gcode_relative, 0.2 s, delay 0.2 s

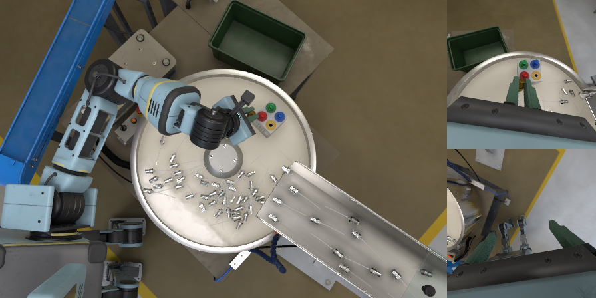R 394 -176 283, 0 0 -100, 0 -100 0, 110. L 566 513 155, 50 38 -78, 53 -84 -6, 12. Base. Camera 498 290 1042, 0 14 -99, 100 5 0

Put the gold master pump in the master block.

T2 G91 G1 X18.6 Y-6.3 Z20.8 A6.9 B-11.6 C1.2 S0.0
